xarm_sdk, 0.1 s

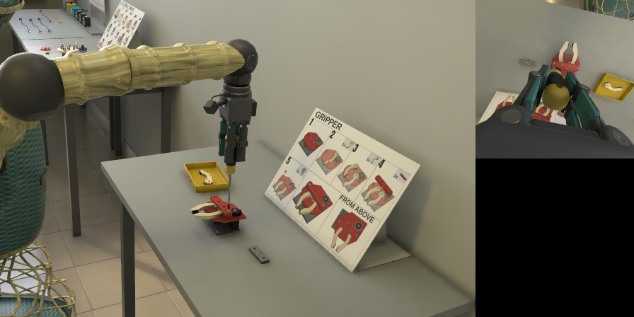R 721 -226 238, 0 0 -100, -29 96 0, 31. Base. Camera 626 -1440 769, 8 91 -41, 100 -6 7
arm.set_servo_cartesian([721.5, -225.8, 238.0, -179.9, -0.2, -163.1])
arm.set_gripper_position(231)
base.move(0.0, 0.0, 0.0)

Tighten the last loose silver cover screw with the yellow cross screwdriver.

arm.set_servo_cartesian([721.0, -227.1, 237.8, -180.0, -0.1, -136.3])
arm.set_gripper_position(0)
base.move(-0.1, 0.1, 0.0)
